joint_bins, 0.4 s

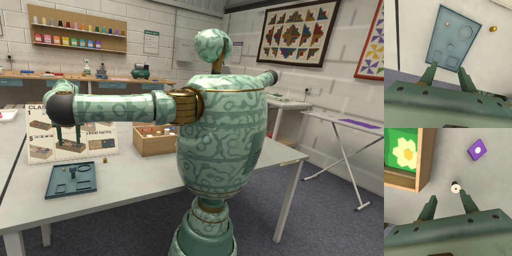R joints 55 120 -80 113 118 -68 11, 210 -584 953, 0 1 -100, 0 -100 -1, 56. L joints 92 55 -87 89 -127 109 -25, 520 342 993, 0 0 -100, -41 -91 0, 52. Torso joints 340. Base. Camera -305 781 1368, 48 -82 -31, -84 -53 10

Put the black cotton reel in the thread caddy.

129 111 91 106 110 165 104 120 128 128 128 128 128 128 128 120 128 128 128 128
